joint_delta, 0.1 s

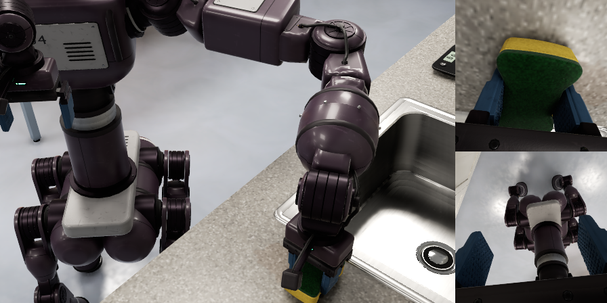R joints 104 39 -57 121 -80 102 -74, 459 19 1110, 0 0 -100, 0 -100 0, 94. L joints 70 78 -57 82 89 -82 -25, 681 469 932, 0 0 -100, -71 -71 0, 51. Torso joints 180. Camera 1215 300 1633, -77 5 -63, 7 100 -1

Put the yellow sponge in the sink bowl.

R500500500499500500500500 L504492500477497498485498
